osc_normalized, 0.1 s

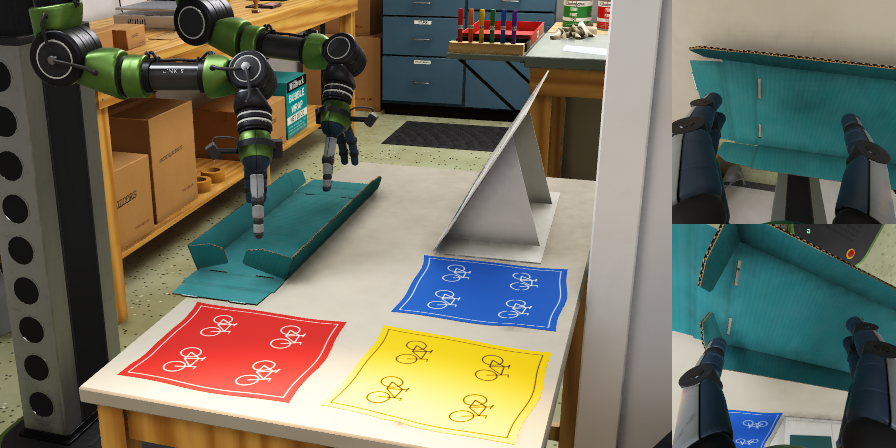R 472 -216 91, -5 8 -100, -42 90 10, 126, tips 0 -75 145, 12 74 146, -12 74 146. L 511 112 77, 0 9 -100, 0 -100 -9, 126, tips 0 75 145, 12 -74 147, -12 -74 147. Base. Camera 1119 -1645 621, -31 89 -34, 95 33 -1

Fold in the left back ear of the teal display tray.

[-0.001, 0.058, -0.010, -0.015, -0.004, -0.073, -1.00, 0.000, 0.000, 0.000, 0.000, 0.000, 0.000, 0.000, 0.000, 0.000, 0.034, 0.103, 0.007, 0.022, -0.002, -0.001, -1.00, 0.000, 0.000, 0.000, 0.000, 0.000, 0.000, 0.000, 0.000, 0.000, 0.000, 0.000, 0.000]
